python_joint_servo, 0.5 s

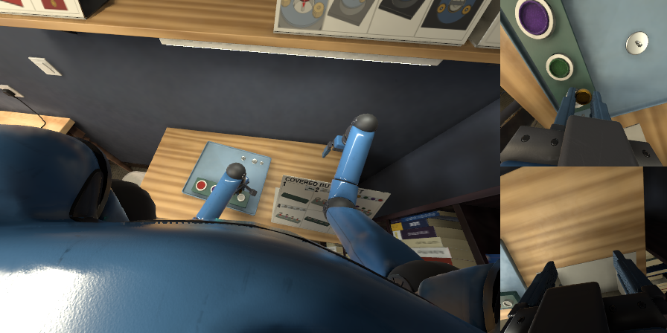R joints 7 26 88 0 -114 -7, 575 -277 211, 0 0 -100, 0 -100 0, 94. L joints -17 -13 112 0 -99 72, 345 137 78, 0 1 -100, 82 -57 0, 27. Torso joints 806. Base. Camera 91 16 892, 44 11 -89, 25 -97 0
right.servo_j([0.123, 0.456, 1.529, 0.000, -1.986, -0.123])
right.gripper.move(0.094)
left.servo_j([-0.295, -0.221, 1.949, -0.009, -1.725, 1.260])
left.gripper.move(0.027)
torso.move(0.806)
base.move(0.000, 0.000, 0.000)

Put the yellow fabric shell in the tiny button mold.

left.servo_j([-0.373, -0.269, 1.948, -0.005, -1.677, 1.339])
left.gripper.move(0.021)
